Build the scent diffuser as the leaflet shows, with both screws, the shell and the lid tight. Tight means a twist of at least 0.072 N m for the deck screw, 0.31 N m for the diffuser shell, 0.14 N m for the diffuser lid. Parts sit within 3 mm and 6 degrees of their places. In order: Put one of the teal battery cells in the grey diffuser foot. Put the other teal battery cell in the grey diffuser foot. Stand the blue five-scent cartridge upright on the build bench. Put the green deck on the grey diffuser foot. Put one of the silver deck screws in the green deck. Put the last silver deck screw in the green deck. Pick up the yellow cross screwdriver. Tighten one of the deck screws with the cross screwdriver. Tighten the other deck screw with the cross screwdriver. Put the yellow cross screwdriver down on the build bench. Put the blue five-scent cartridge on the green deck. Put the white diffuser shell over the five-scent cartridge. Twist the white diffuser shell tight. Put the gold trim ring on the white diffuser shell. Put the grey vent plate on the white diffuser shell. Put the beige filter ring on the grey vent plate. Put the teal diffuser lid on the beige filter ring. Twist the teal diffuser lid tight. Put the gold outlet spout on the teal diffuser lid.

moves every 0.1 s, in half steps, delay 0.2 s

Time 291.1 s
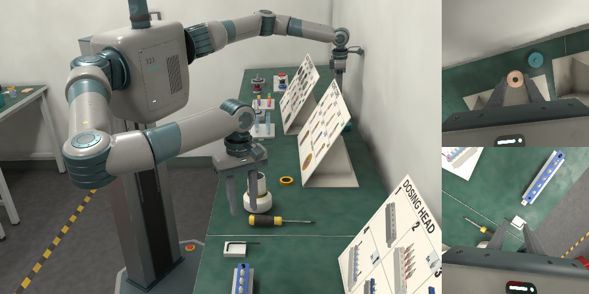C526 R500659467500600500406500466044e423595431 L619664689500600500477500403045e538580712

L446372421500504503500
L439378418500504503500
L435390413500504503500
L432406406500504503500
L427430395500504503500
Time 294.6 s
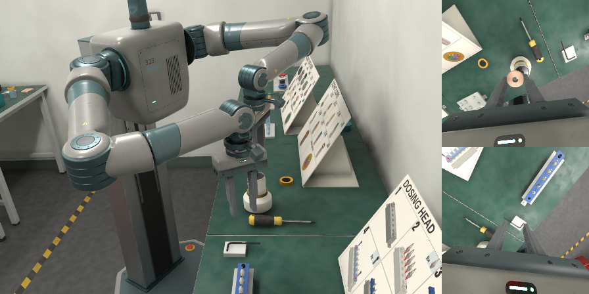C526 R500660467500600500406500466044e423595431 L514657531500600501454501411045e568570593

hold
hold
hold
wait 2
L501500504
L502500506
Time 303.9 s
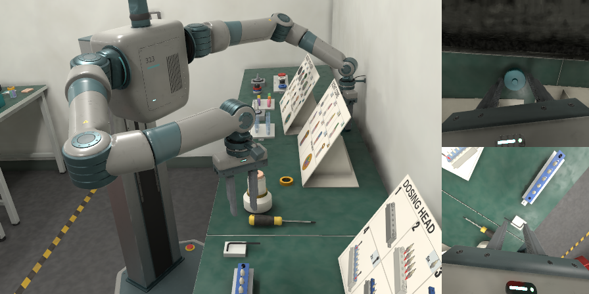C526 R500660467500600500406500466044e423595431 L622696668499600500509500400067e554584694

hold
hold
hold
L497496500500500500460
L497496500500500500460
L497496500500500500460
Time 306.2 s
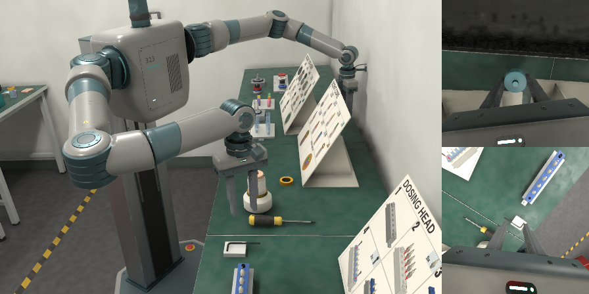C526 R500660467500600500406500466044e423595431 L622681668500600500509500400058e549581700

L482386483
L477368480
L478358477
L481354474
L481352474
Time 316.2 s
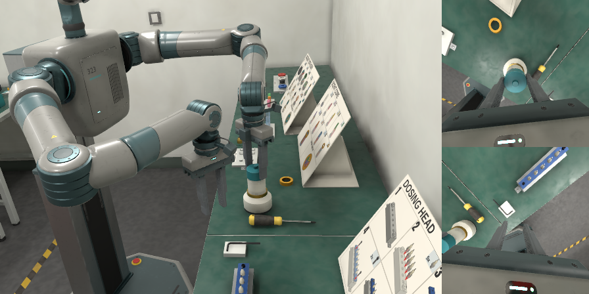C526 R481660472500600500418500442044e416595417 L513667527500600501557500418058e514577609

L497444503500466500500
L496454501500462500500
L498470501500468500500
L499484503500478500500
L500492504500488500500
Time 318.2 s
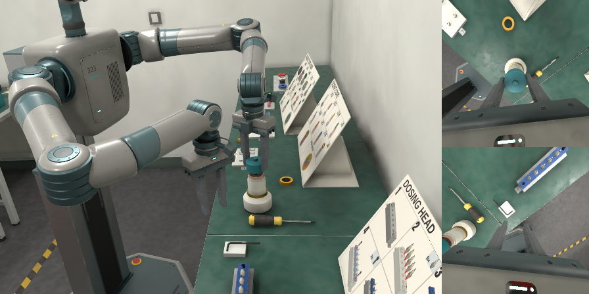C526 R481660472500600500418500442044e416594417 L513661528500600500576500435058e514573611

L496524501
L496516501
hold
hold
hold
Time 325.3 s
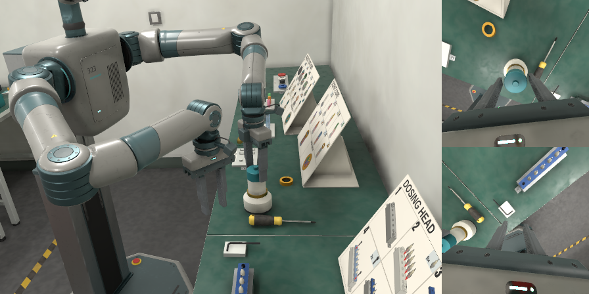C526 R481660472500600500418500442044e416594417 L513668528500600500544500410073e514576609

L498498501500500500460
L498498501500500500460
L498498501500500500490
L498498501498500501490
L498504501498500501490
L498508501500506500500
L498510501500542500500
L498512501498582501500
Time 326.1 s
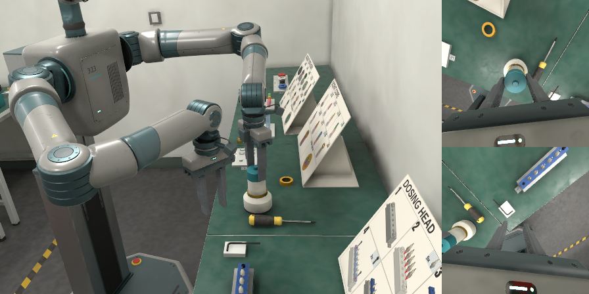C526 R481660472500600500418500442044e416594417 L513668528500600500544500410059e514576609

Re503502501 L499512503498612501500e500510500
L499512503498626501500e500508500
L499512503500632500500e500506500
L499512503500636500500e499510498
L499512503500636500500e500512500
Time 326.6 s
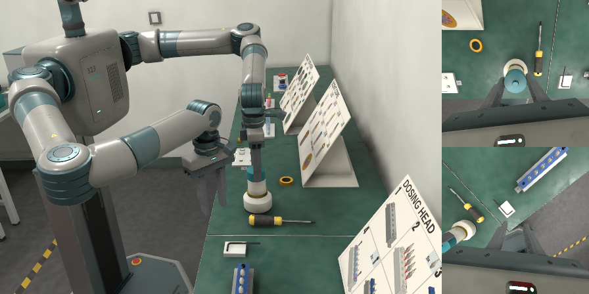C526 R481660472500600500418500442044e416594417 L513668528500600500493500400059e514576609

L497514503498636501500e500512500
L497514503500636500500e501512502
L497514503500636500500e499510498
L498514505500636500500e501512497
L500514504501636502500e501512497
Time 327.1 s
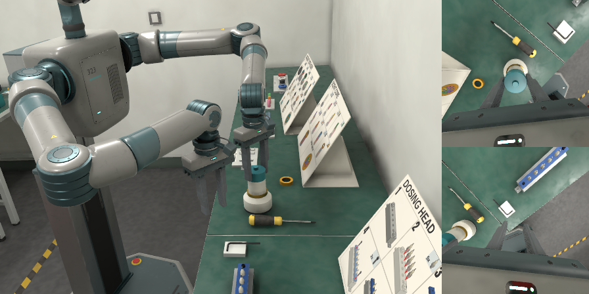C526 R481660472500600500418500442044e416595417 L513668527500600500416500446059e514576609

L500514504501636502500e499512498
L500514504500636500500e499512498
L500514504500636500500e500512500
L500514504500636500500e500512500
L500516504500636500500e500512496
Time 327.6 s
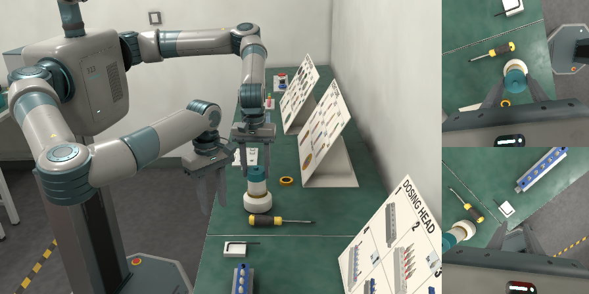C526 R481660472500600500418500442044e416594417 L513669527500600500406500535059e514576609

L500516504500636500500e500512496
L500516504500636500500e500512496
L500516504500632500500e500512496
L500516504500618500500
L501514504500600500500
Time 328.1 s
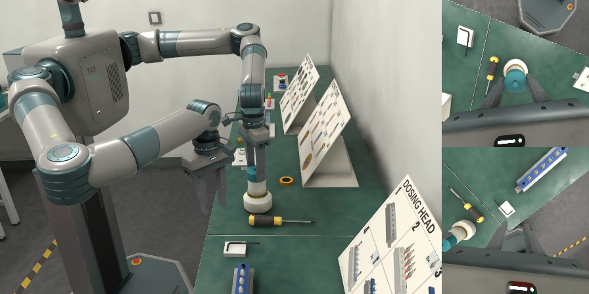C526 R481659472500600500418500442044e416594417 L512669528500600500473500596059e514577609

L501514504500586500500
L501514502500580500500
L501514502500578500500
L501514502500578500500e500508494
L501516502500578500500e500506494
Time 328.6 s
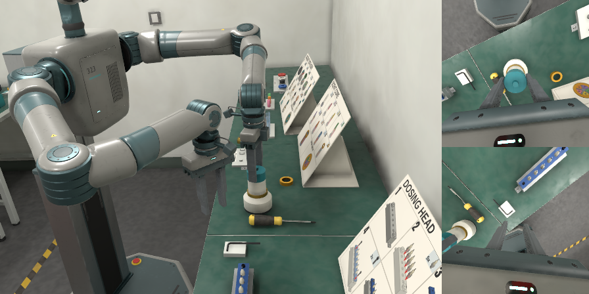C526 R481660472500600500418500442044e416594417 L512669528500600500541500591059e514577609

L501516502499578498500
L500514504502578499500
L498514507502576499500
L498514507502556499500
L498514507502534499500
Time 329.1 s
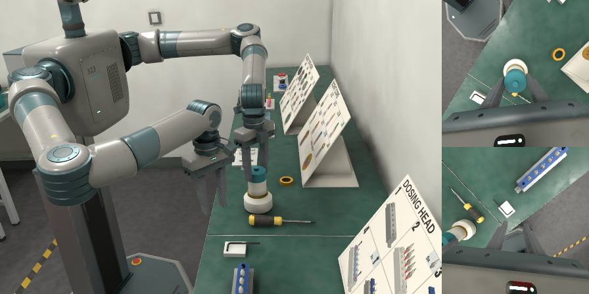C526 R481660472500600500418500442044e416594417 L513669527500600500580501559058e514577609

hold
hold
hold
hold
L498508507
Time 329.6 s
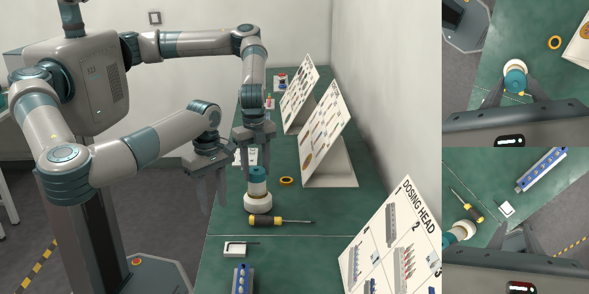C526 R481660472500600500418500442044e416594417 L513669527500600500592500540058e514577609

L498502507500502500515
L498500507
hold
hold
L497494503
L497490503
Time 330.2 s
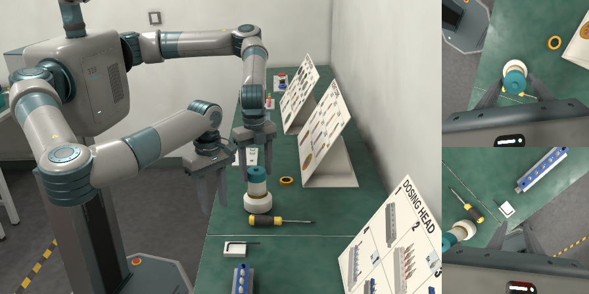C526 R481660472500600500418500442044e416594417 L513669528500600500592500540073e514578610

L498482505
L500466511500498500500
L499452520500494500500e500468517
L496450545500482500500
L492456574500470500500
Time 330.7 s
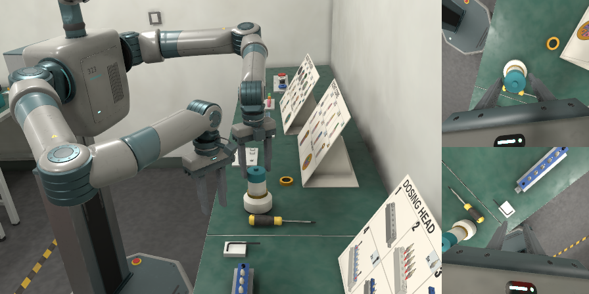C526 R481660472500600500418500442044e416594417 L513666529500600500592500540073e514576611

L490480605500458500500
L488500627500450500468
L486514639500446500500e491502626
L485520643501444502500e485506631
L486526641501442502500e479510627
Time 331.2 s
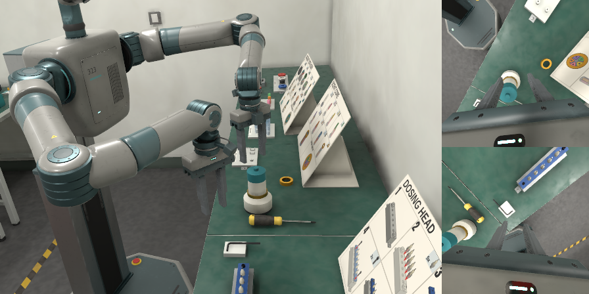C526 R481660472500600500418500442044e416594417 L511661546500600499580500561053e514571626

L486534639501442502500
L487536636503442501500
L488538638503442501500
L487536643502442499500
L487536647500442500500
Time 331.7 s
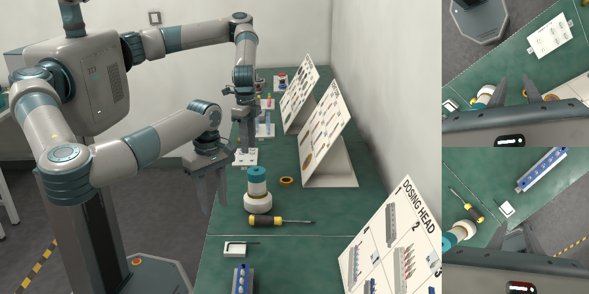C526 R481660472500600500418500442044e416594417 L509667573500600500550500587041e510573652

L484536646500442500500e431520630
L483534642500442500500
L485532641502442499500
L485532643503444501500
L488532644503444501500
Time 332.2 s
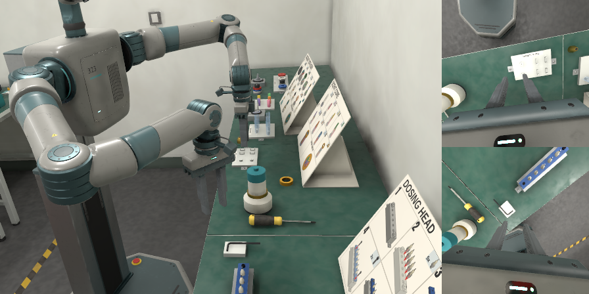C526 R481659472500600500418500442044e416594417 L507674602500600499511501599041e497578679

L485532643500444500500
L486532641500442500500
L486532639500442500500
L488534638502442499500
L490534633502446499500
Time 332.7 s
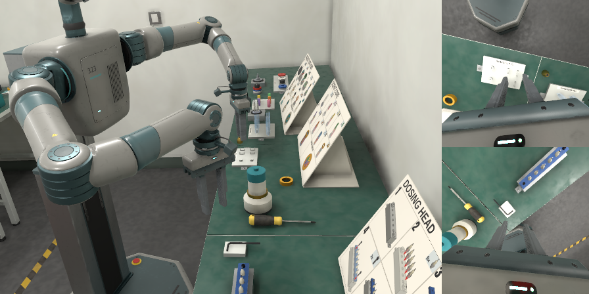C526 R481659473500600500418500442044e416594417 L505681631500600499472501596041e477581702

L490530611502454499500
L493524586502464499500
L493514554502476499500
L497506531502486499500
hold
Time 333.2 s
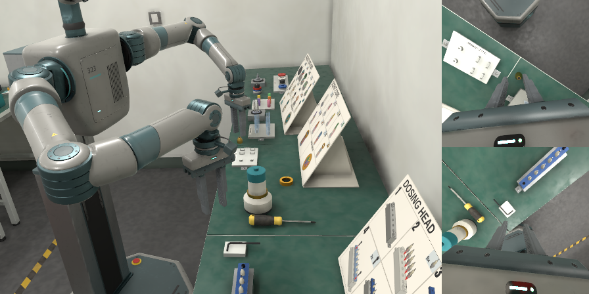C526 R481659473500600500418500442044e416594417 L503688655500600500441500581041e457582716

hold
hold
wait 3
L496496495
hold
hold
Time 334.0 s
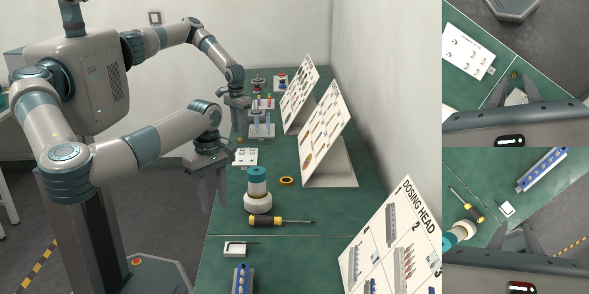C526 R481660473500600500418500442044e416594417 L503688656500600500439500579041e456582716

hold
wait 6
L499504498
L500510496
L500526494
L500538494
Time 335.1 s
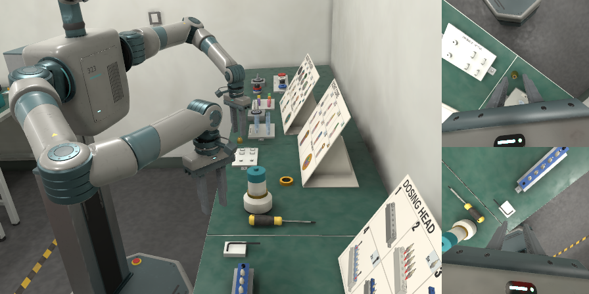C526 R481660473500600500418500442044e416594417 L503688656500600500439500579041e456582716

L497542497
L497538497
L496526500
L497514499
hold
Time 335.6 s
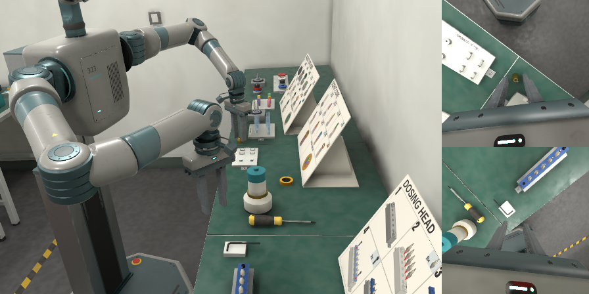C526 R481660473500600500418500442044e416594417 L503695655500600500439500579041e460584714

hold
hold
L497498499500500500460
hold
hold
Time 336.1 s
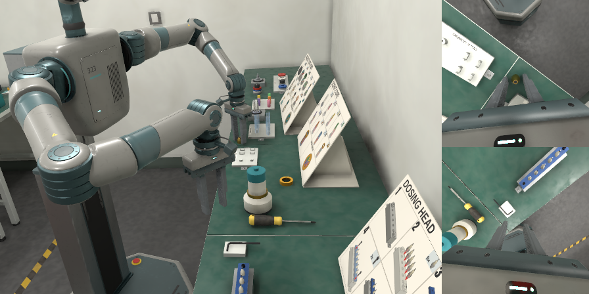C526 R481660473500600500418500442044e416594417 L503697655500600500439500579037e461584713

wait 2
L500494500
L500488500
L500476500
L497464499
L497466499
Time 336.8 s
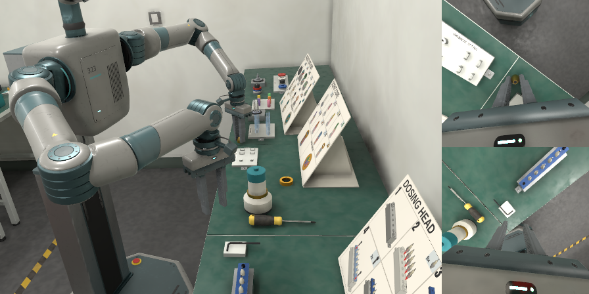C526 R481660473500600500418500442044e416594417 L503696655500600500439500579024e461584714

L497472499
hold
hold
hold
hold
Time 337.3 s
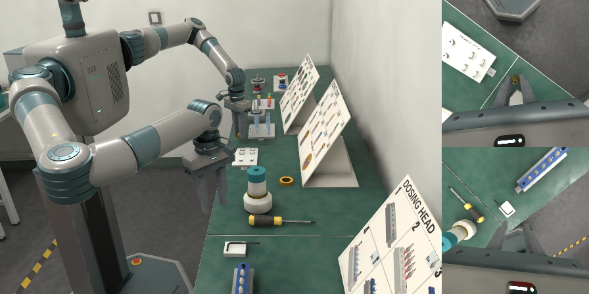C526 R481660473500600500418500442044e416594417 L503692655500600500439500579024e459583715

L498494490
L500490478
L503484452
L504476428e556498467
L504468400e576494453
L503462381
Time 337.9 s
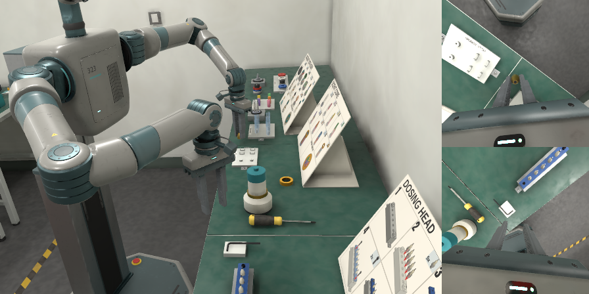C526 R481659473500600500418500442044e416594417 L504690651500600500439500579024e460583714

L505458369
L507454364
L507452360
L506450356
L507450358498500501500e598482389
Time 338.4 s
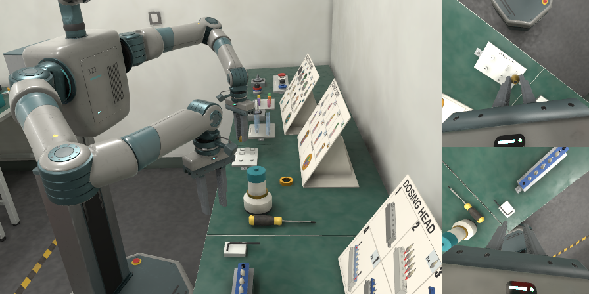C526 R481660472500600500418500442044e416595417 L505683627500600500439500579024e477582702

L509452359e592480384
L510454361e586478380
L508456362e578482375
L509458359e572482366
L512460356
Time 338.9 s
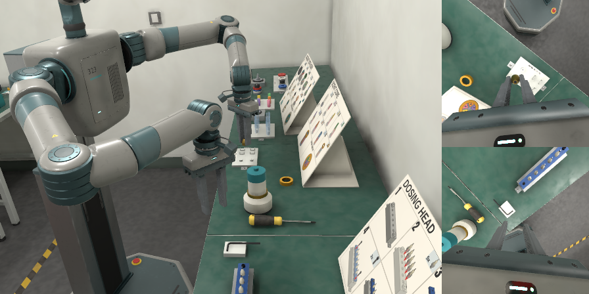C526 R481659472500600500418500442044e416594417 L508673596500600500439500579024e499578676

L514458355
L513456357
L512454362
L509454365
L507454364e525478366
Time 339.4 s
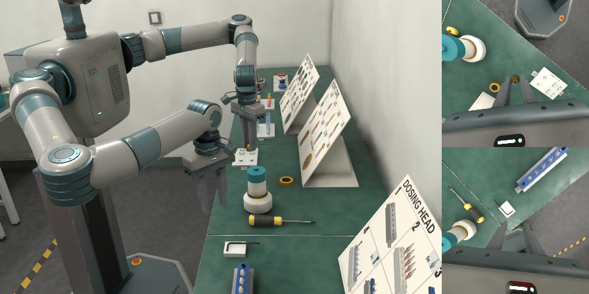C526 R481660472500600500418500442044e416595417 L511666570499600500439499579024e509575655

L505454359e519476362
L505458360
L504464367
L504474389
L501482416
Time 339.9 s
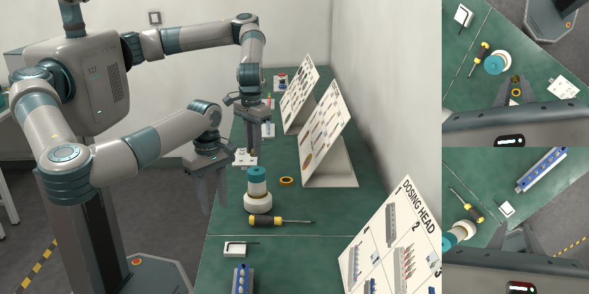C526 R481660472500600500418500442044e416594417 L513657542499600500439499579024e514571628

L500490446
L498494468
hold
hold
hold
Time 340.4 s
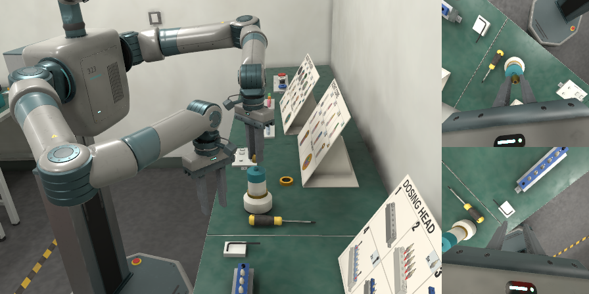C526 R481660472500600500418500442044e416594417 L513654528500600500439500579024e514570612

hold
hold
hold
L500500504
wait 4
L499504503
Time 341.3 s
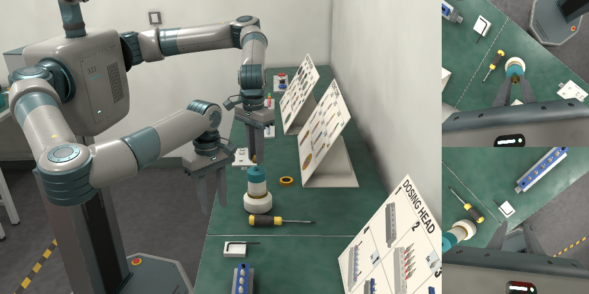C526 R481660472500600500418500442044e416594417 L513654528500600500439500579024e514570611

L498510501
L497522499
L497528499
L497530499e499514487
L496528501e499512487
L496524501499500498500e500512494
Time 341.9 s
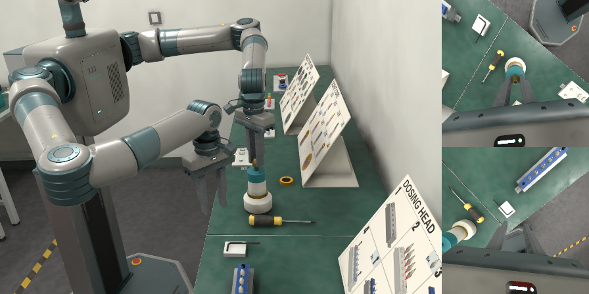C526 R481660472500600500418500442044e416594417 L513658527500600500439500579024e514572611

L497518503
L500516504
hold
hold
hold
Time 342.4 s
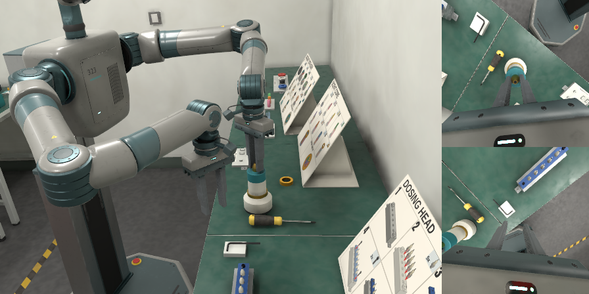C526 R481659472500600500418500442044e416595417 L513662527500600499439501579024e514574610

L501504502
L499500503502500499514
L499498503502500499512
hold
L496494501500500500500
L496494501
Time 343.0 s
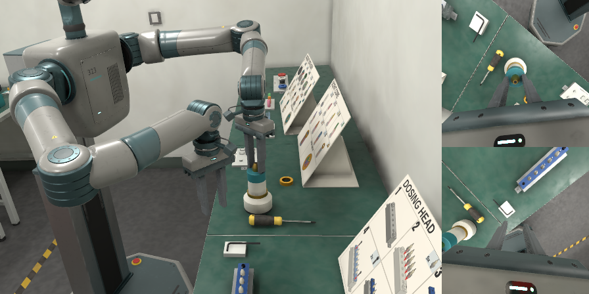C526 R481660472500600500418500442044e416595417 L513662527500600500439500579036e514574610

L498490501
L499480503
L497462508
L495444519
L492434546
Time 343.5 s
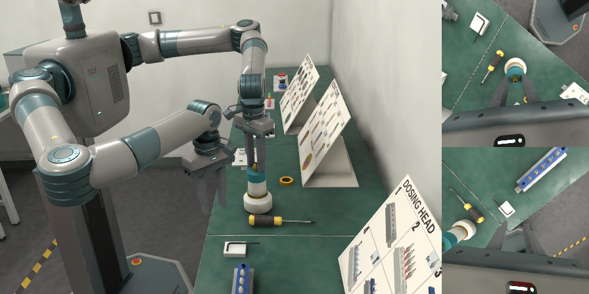C526 R481660472500600500418500442044e416595417 L513661527500600500439500579036e514573610

L489434575
L484446603e498466600
L483460621e495472614
L480472630e490480622
L478480631e484488624
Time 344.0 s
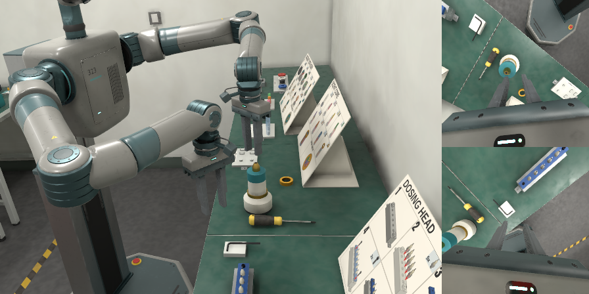C526 R481660472500600500418500442044e416595417 L511649536501600500439501579036e514567621

L482484612e482494608
L486486585e484496579
L493488554
L497492531
hold
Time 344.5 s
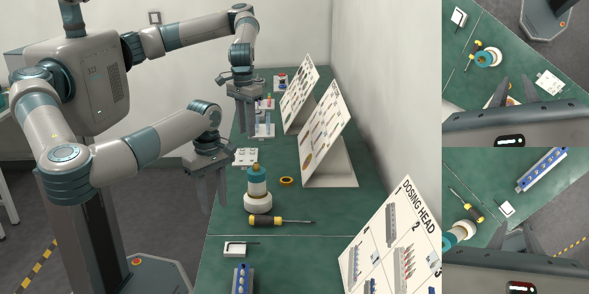C526 R481660472500600500418500442044e416594417 L508645560501600499439501579036e511563644

hold
hold
hold
hold
hold
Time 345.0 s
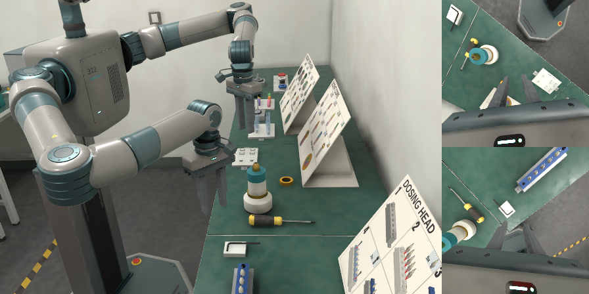C526 R481660472500600500418500442044e416594417 L508644564500600500439500579036e510563648

hold
hold
hold
hold
hold
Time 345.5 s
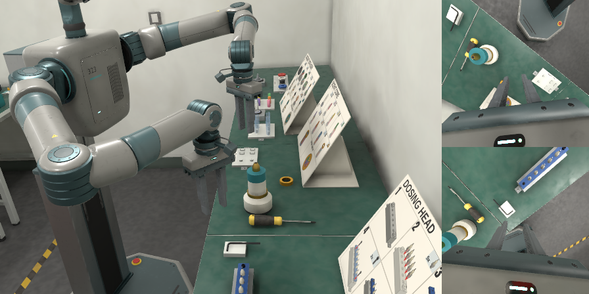C526 R481660472500600500418500442044e416594417 L508644564500600500439500579036e510563647

done
